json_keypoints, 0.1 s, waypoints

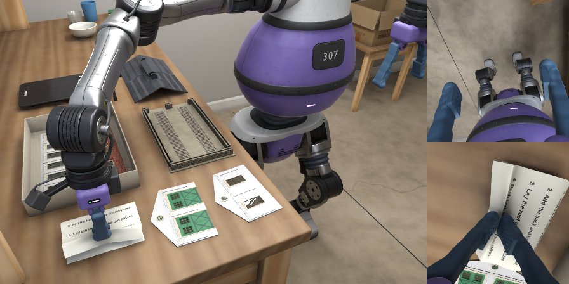R 476 -728 44, 6 -5 -100, -100 1 -6, 1. L 443 -42 197, 0 0 -100, 0 -100 0, 100. Camera 930 -698 533, -75 31 -59, 39 92 -1
{"right": {"points": [468.5, -721.3, 163.8, 485.9, -727.6, 44.8, 465.1, -727.4, 43.5]}, "left": {"points": [443.2, -41.8, 317.4, 443.3, -101.8, 197.5, 443.2, 18.2, 197.4]}}

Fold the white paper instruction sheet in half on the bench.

{"right": {"points": [465.0, -721.5, 158.3, 475.4, -727.8, 38.5, 455.4, -727.5, 38.5]}, "left": {"points": [443.3, -41.9, 317.3, 443.4, -101.9, 197.3, 443.3, 18.1, 197.3]}}
